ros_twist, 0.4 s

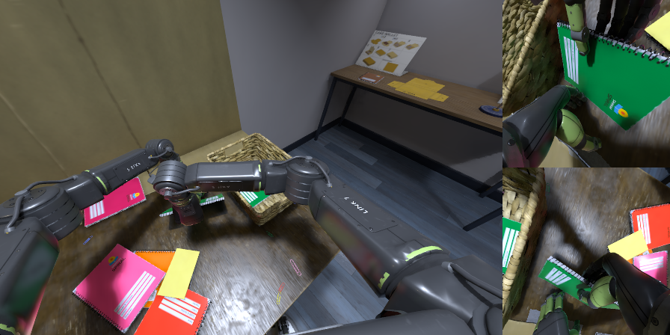R 447 125 844, 69 14 -71, -69 -14 -71, 13, tips 15 32 124, 21 60 125, 4 60 125, -13 63 121, -28 63 109. L 552 187 770, 5 34 -94, 14 93 34, 80, tips 15 0 124, 21 -95 125, 4 -94 125, -12 -95 122, -27 -95 107. Base. Head -8 46. Camera 103 -9 1356, 69 -10 -72, -14 -99 0

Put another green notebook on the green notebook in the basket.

right_twist: {linear: {x: 0.000, y: 0.000, z: 0.000}, angular: {x: 0.00, y: 0.00, z: 0.00}}
right_gripper: {position: 0.000}
right_thumb: {thumb_x: 0.000, thumb_y: 0.013, thumb_z: 0.000}
right_index: {index_x: 0.000, index_y: -0.015, index_z: 0.002}
right_middle: {middle_x: 0.000, middle_y: -0.011, middle_z: 0.001}
right_ring: {ring_x: 0.000, ring_y: -0.013, ring_z: 0.000}
right_little: {little_x: 0.000, little_y: -0.016, little_z: 0.000}
left_twist: {linear: {x: 0.000, y: 0.000, z: 0.000}, angular: {x: 0.00, y: 0.00, z: 0.00}}
left_gripper: {position: 0.081}
left_thumb: {thumb_x: 0.000, thumb_y: 0.000, thumb_z: 0.000}
left_index: {index_x: 0.000, index_y: 0.000, index_z: 0.000}
left_middle: {middle_x: 0.000, middle_y: 0.000, middle_z: 0.000}
left_ring: {ring_x: 0.000, ring_y: 0.000, ring_z: 0.000}
left_little: {little_x: 0.000, little_y: 0.000, little_z: 0.000}
cmd_vel: {linear: {x: 0.000, y: 0.000}, angular: {z: 0.000}}
head: {pan: 0.00, tilt: 0.00}
